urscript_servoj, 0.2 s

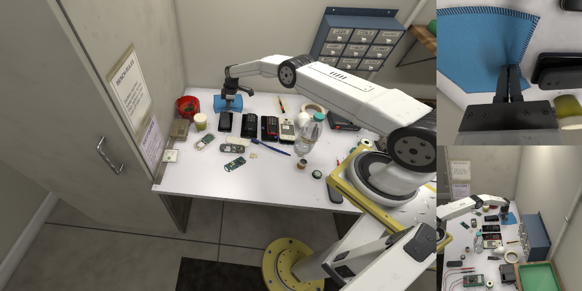R joints 8 91 33 5 54 -64, 732 -78 14, 5 6 -100, -80 60 0, 2. Camera 168 433 679, 48 -38 -79, -62 -78 0
servoj([0.1444, 1.5830, 0.5715, 0.0832, 0.9474, -1.1237])
rq_move(248)

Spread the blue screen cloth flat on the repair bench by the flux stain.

servoj([0.1431, 1.5784, 0.5942, 0.0849, 0.9319, -1.1249])
rq_move(255)
